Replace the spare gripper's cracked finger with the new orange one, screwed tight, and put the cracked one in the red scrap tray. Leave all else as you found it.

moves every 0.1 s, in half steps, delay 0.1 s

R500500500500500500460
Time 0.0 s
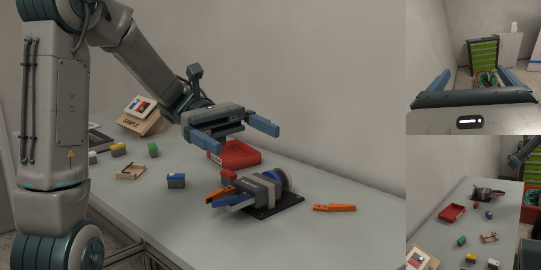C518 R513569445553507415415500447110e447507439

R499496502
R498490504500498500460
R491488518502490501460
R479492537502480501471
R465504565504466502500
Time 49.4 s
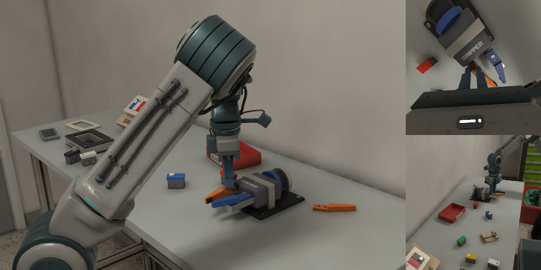C518 R505621513500600500492500400012e500529431

R499498502501624503500
R500500500501624503500e461476520
R500500500499624502500
R500500500499624502500
R500500500502624501500
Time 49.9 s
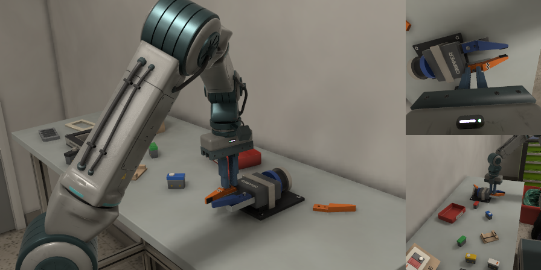C518 R505621513500600500407500462012e489521437

R500500500502626501500e467484517
R501500498501626503500
R500500500501624503500
R498500499499624502500
R498500499500624500500
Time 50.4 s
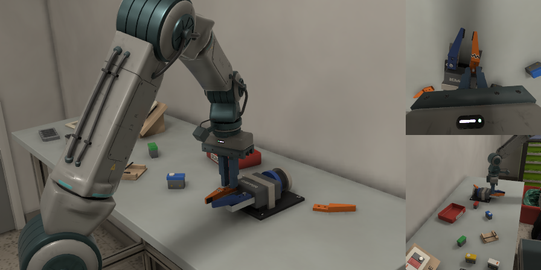C518 R505621513500600500426500567012e480517442

R500500500502624501500
R500500500502624501500e478494511
R500500500501624503500
R502500501501624503500
R500498500500624500500
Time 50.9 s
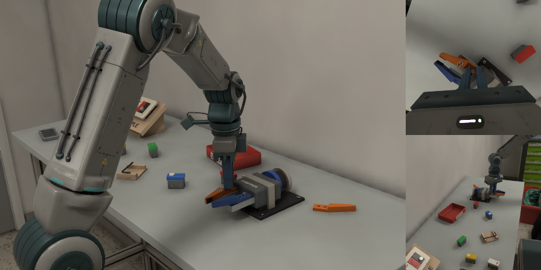C518 R505621513500600500526500596012e473516446

R498500499500626500500
R500500500502626501500
R501502498501624503500e486500511
R501502498501624503500
R500504500500616500488
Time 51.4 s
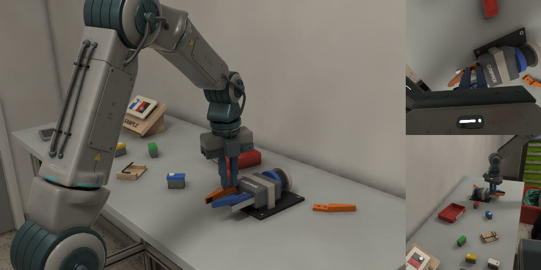C518 R505621513500600500598500519012e467515450

R500502500500576500500
R500500500500530500500
hold
R500500500500492500500
R500500500500450500500
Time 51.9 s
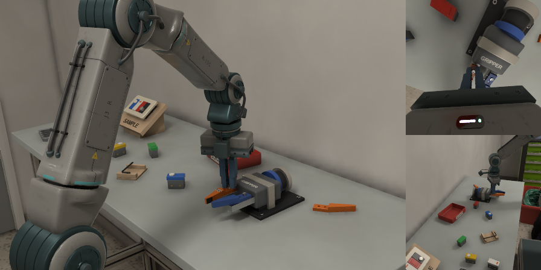C518 R506622513500600500593500464007e465515452

R500500500500404500500
R500500500499380497500e522502484
R500500500499376497500
R500500500500376500500
R500500500500376500500
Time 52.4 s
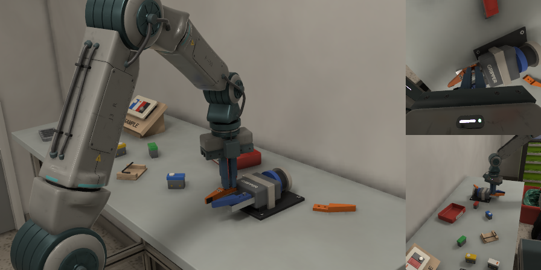C518 R505622513500600500592500540007e468515449

R500500500499376497500
R502500501499374497500
R502500501498374499500e531506484
R501500503500376500500
R501500503500376500500
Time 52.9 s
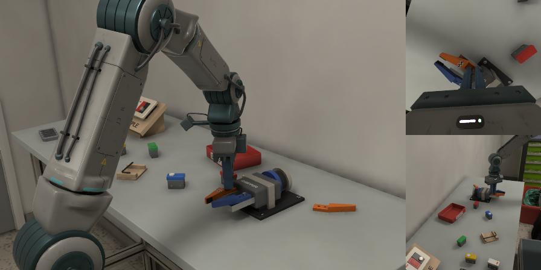C518 R505622513500600500505500600007e474516445

R501500503501376498500
R501498503501376498500
R501498503501376498500e534512481
R501498503499374497500
R501498503501374498500
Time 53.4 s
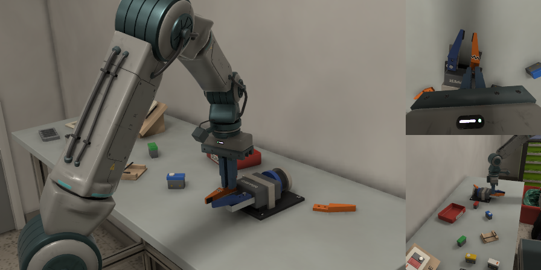C518 R505622513500600500413500549007e481518441

R501498503501376498500
R500498504501376498500e542522479
R500498504499376497500
R501498503501374498500
R501498503501374498500
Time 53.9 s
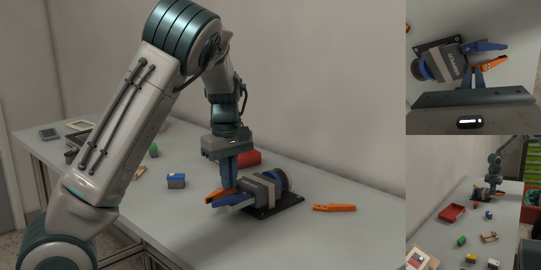C518 R505622513500600499417500444007e491523436

R501498503501376498500e549534478
R501498503501376498500
R501498503500376500500
R501498503500376500500
R501498503501384498500e544542484
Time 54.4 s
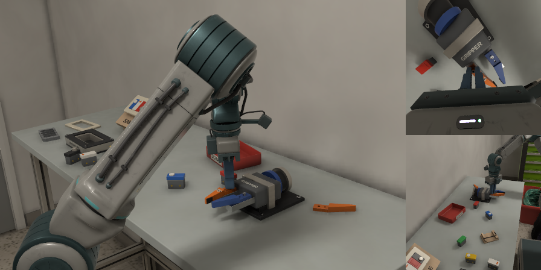C518 R505622513500600500514500401007e503531431

R501498503501424498500
hold
hold
hold
R502498501500500500514
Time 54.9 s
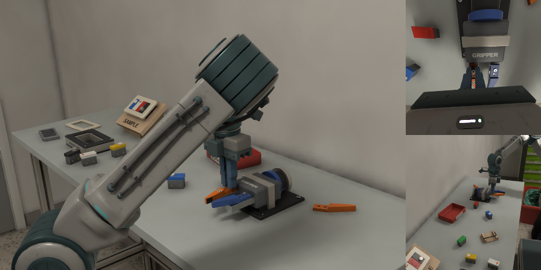C518 R505622513500600500564500423007e509537429

R502498501500500500506
hold
R498500499
R498500499500528500500
R498498499502574501500
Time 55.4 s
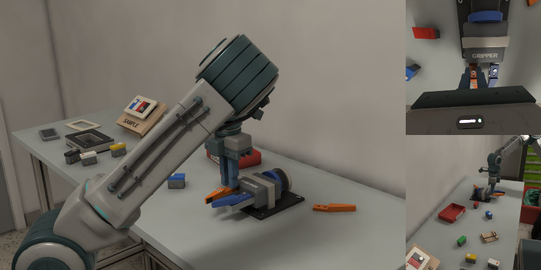C518 R505621514500600500565500424013e509537429

R497498501502610501500
R497498501502622501500e456460516
R499498502501624503500
R501498498501624503500
R500498500499624502500
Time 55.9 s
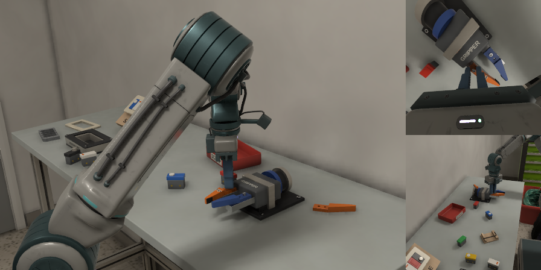C518 R505621514500600500482500402013e499528432

R500500500499626502500
R502500501502626501500e459476519
R500500500502624501500
R499500497499624502500
R500500500499624502500
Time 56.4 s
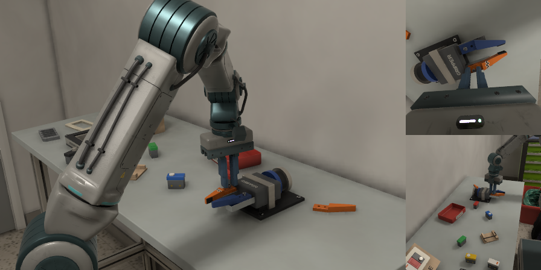C518 R505621513500600500404500473013e488521437

R500500500501624503500
R500498500502624501500e469488516
R500500500502624501500
R500500500499624502500
R498500499501624503500
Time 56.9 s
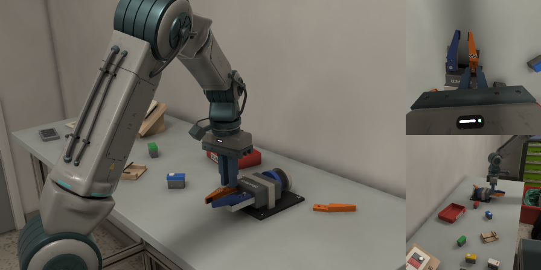C518 R505621513500600500433500574013e479517442

R500500500502624501500
R500500500502624501500
R500500500499626502500e480496512
R500500500499626502500
R501500498502624501500
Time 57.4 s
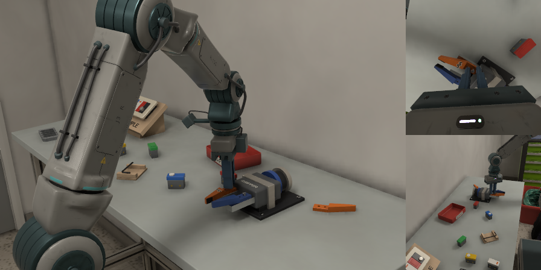C518 R505621513500600500537500593013e472515446

R500500500502624501500
R498500499502624501500
R500502500499624502500
R500504500499624502500e486500511
R500502500500598500487
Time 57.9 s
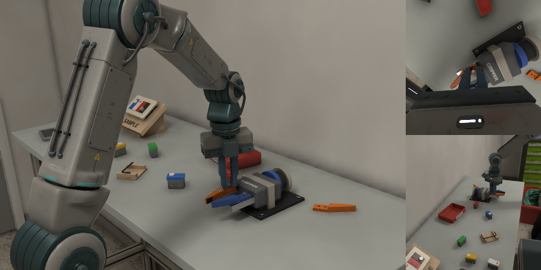C518 R505621513500600500600500508013e466515450

R501502498500552500500
hold
hold
R500500500500472500500
R500500500501426498500
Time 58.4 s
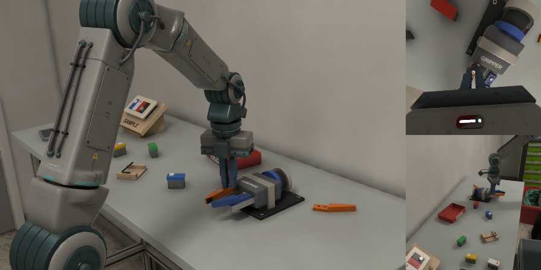C518 R506622513500600500593500464007e465515451

R500500500501390498500
R500498500500378500500
R500498500498376499500
R500498500499374497500e524502483
R500498500499374497500
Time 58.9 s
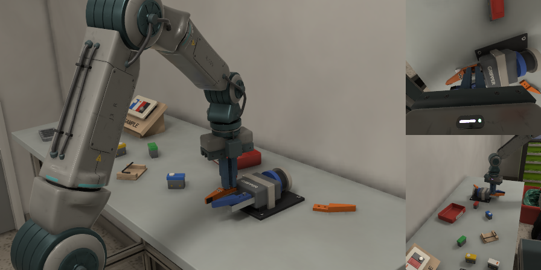C518 R505622513500600500587500549007e469515449

R502498501500376500500
R502498501500376500500
R502498501501376498500
R502496501499376497500
R501496503499376497500e530508481
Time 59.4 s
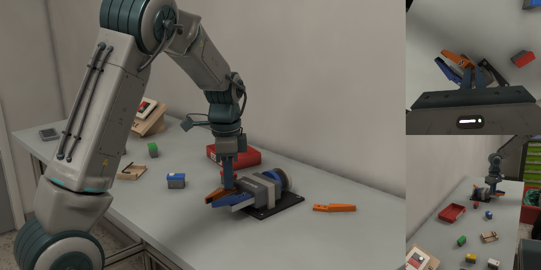C518 R505622513500600500494500600007e475516445

R501496503499374497500
R501496503501374498500
R501496503501376498500
R501496503500376500500
R501496503500376500500e539518480
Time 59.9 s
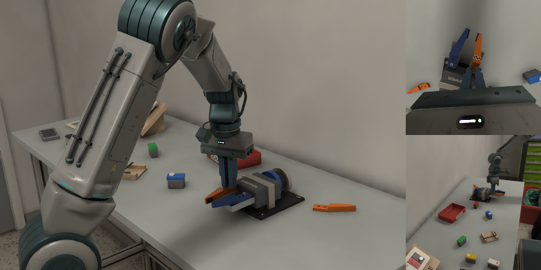C518 R505622513500600500408500539007e482518440

R501496503501376498500
R501496503501376498500
R501494503501374498500e542524479
R501494503501374498500
R501494503501376498500
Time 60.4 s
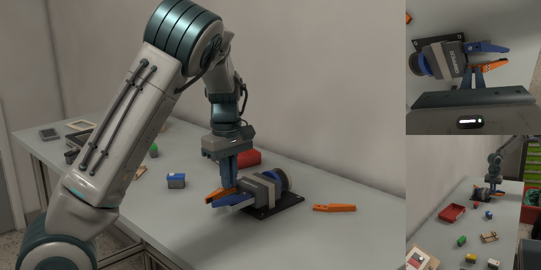C518 R505622513500600499424499435007e492523435

R501494503501376498500e548534480
R501496503501376498500
R500502500499376497500
R500502500499376497500e547544483
R500500500498402499500
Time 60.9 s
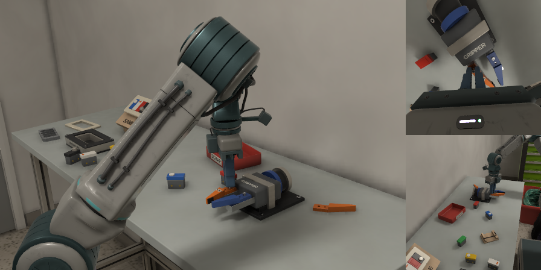C518 R505621514500600500525500403007e504532430

R501500498500448500500
hold
hold
hold
R500502500
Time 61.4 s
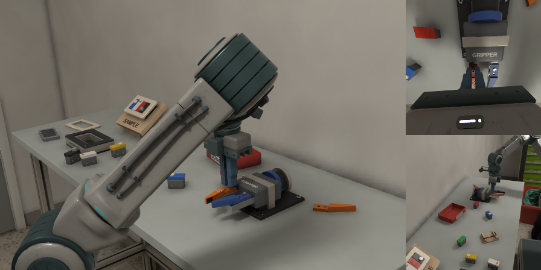C518 R505621513500600500564500424007e509537428

R500504500500500500514
R500504500500500500509
hold
hold
R500498500
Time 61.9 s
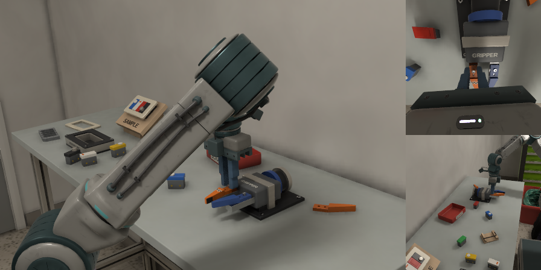C518 R505621513500600500564500424016e509537429

R500490500
R500482500500500500517
R500482500501502498500
R500484500501504494500
R501482498505506482500
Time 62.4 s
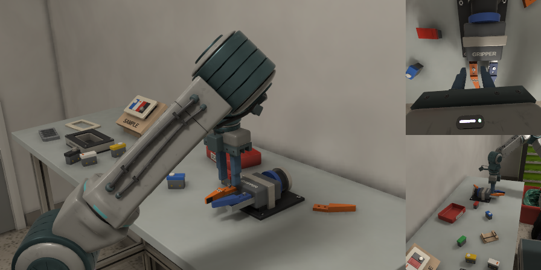C518 R505619514500600501564500423033e508536428

R499478497512510468500
R499474497521512455500
R499474497528512445500e397418486
R497480496536508442500e381420487
R493488496541500447500e374430492
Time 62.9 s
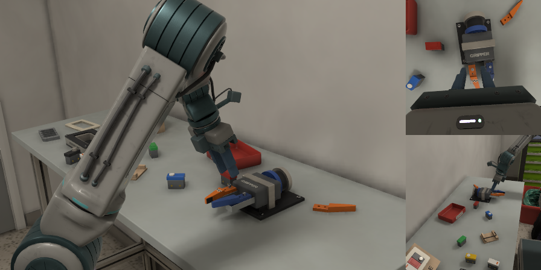C518 R506613513537592515555492417033e492521425

R489496495539494459500e394450498
R487504495532490472500e431472499
R490508497522490484500
R494508499513492491500
R497504501
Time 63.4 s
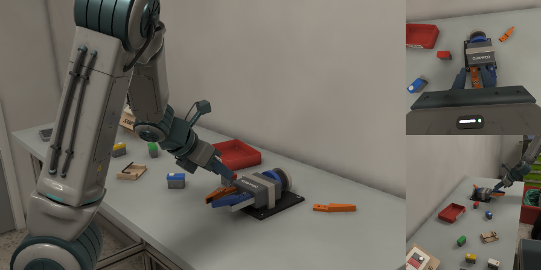C518 R503613512558571541558499419033e470510424

R500502500
hold
hold
R504504502500498500500
R507510504
R512518506500496500500
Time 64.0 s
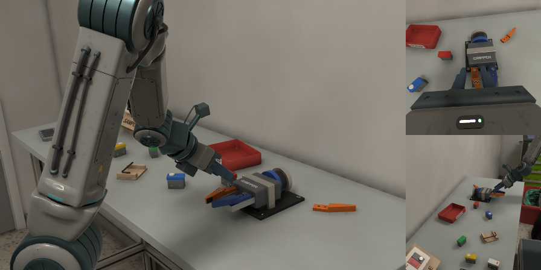C518 R503614512558569543559500420033e471511424

R513524509500496500500
R510526507
R505524503500498500500
R502520501
R500518500
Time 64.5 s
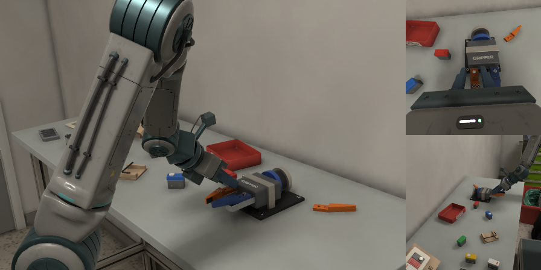C518 R506619513557569544561500421033e481515427

R500514500
R500508500
R501504498
R500502500
hold
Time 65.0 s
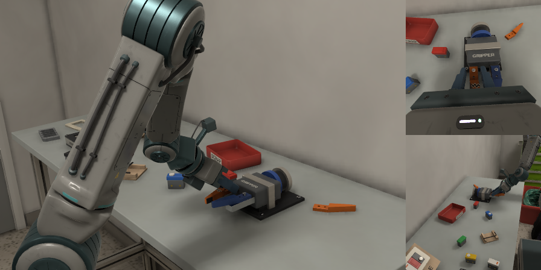C518 R506623513557569544562500421033e484517428

R500500500500500500467
hold
hold
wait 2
R500496500
R500492500
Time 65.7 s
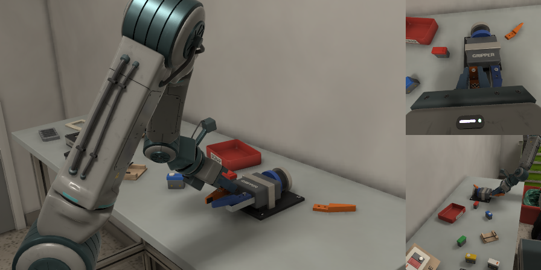C518 R506623513557569544562500421020e484517428

R500484500
R500476500
R500464500
R498456499e446472479
R500460500
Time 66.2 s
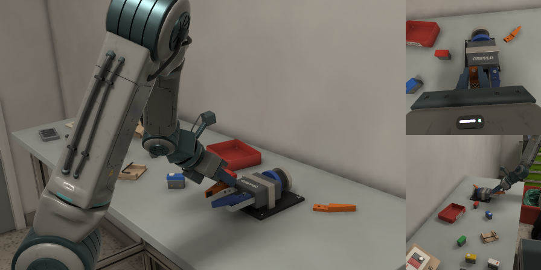C518 R506618513557569544562500421020e478514426

R500470500
hold
R500494500
hold
hold
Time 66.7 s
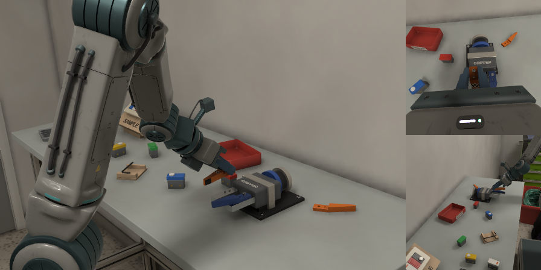C518 R506611513557569544561500421020e470510423

hold
R500500513501498503500
R502498530503496504500
R507496557502494505500
R510494581503490508500
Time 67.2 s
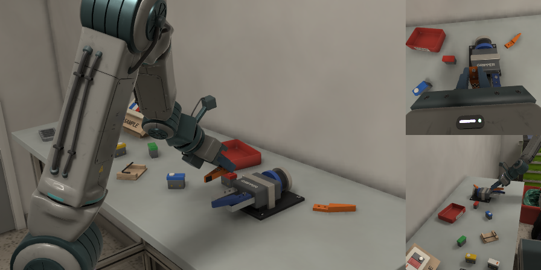C518 R506611518555570546563502422020e472511424

R511496607504486509500e581546543
R513498621504484509500e585556554
R513502625504482509500e578562567
R512506627504482506500e567566572
R514508626503480504500e555570577
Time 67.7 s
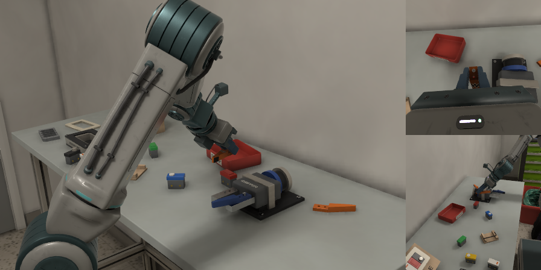C518 R509611546542573554572509431020e491523437

R514510626502480501500e544572581
R514510626502480496500e533574584
R515512624501480494500e524576586
R516516623501478489500e513578585
R516516614500478487500e504576581
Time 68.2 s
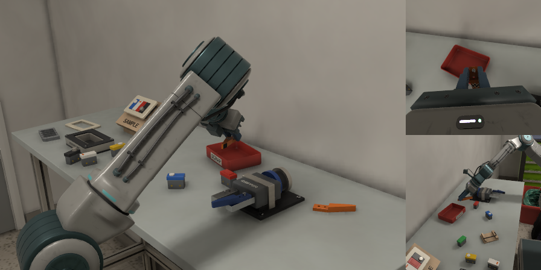C518 R512615579533573560583508445020e502542458

R513518594502482487500
R511518571503486490500
R508514542502492492500
R505512521500496496500
R500504509501498498500
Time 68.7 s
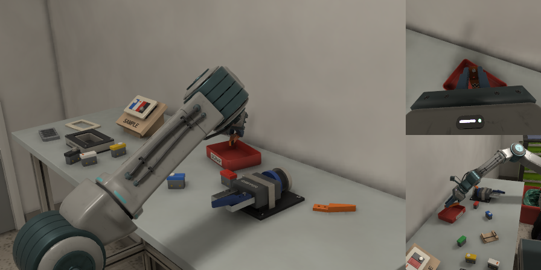C518 R514620598531570565590500457020e501557474

hold
R500498500
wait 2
R496506498
R491514495
R488526496500498500500
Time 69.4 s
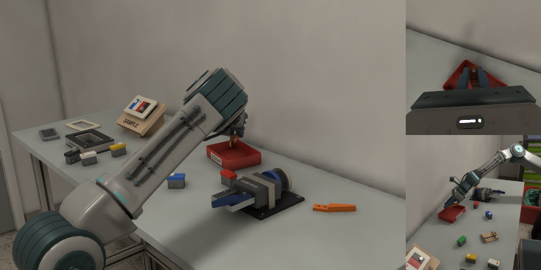C518 R514620599531569565590500457020e501558475

R490536497
R494544499
R496542500e507520508
R500536500
R501528498
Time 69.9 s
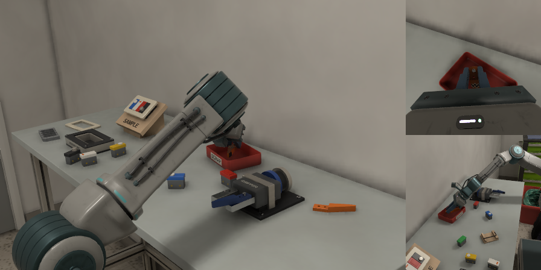C518 R512629598530569565591500458020e501560476

R500516500
R498510499500500500514
R500504500500500500510
hold
hold
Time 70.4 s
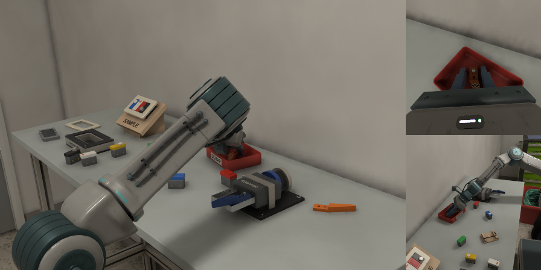C518 R512634598530569565591500458034e502562477

hold
hold
R500494500
R500490500
R502490501
R503494504
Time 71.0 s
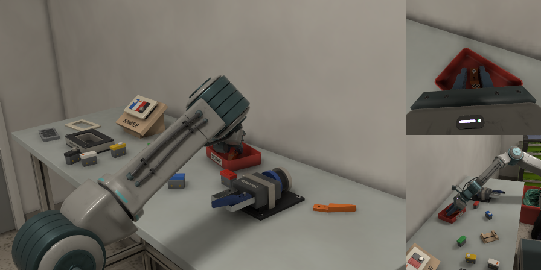C518 R512633598530569565591500458030e502562477

R504496505
R504498506
hold
hold
hold
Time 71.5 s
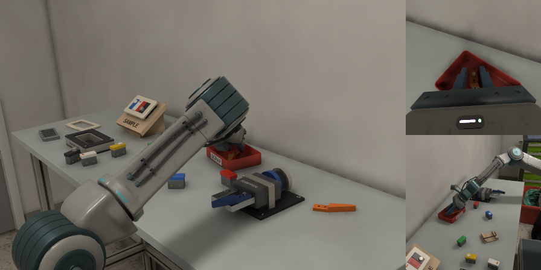C518 R513632599530569565591500458030e502562477

R501500498500500500470
hold
hold
hold
R500498500
R500494500
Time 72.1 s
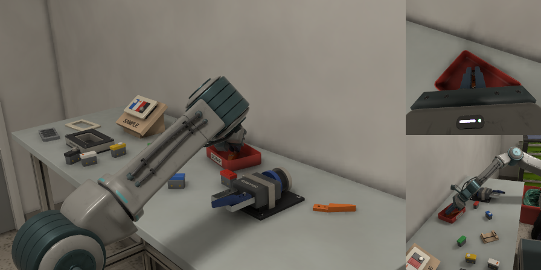C518 R513632599530569565591500458007e502562477

R500490500
R498484499
R500476500
R500468500
R501466498
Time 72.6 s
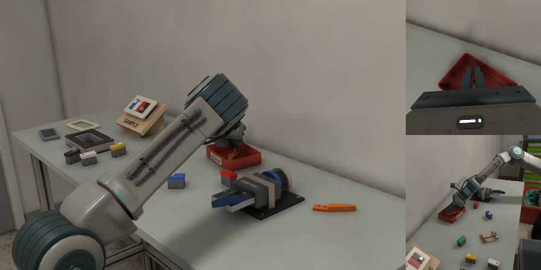C518 R513628599530569565591500458007e501561477

R501472498
R500482500e502498496
R499490502e503504499
hold
hold
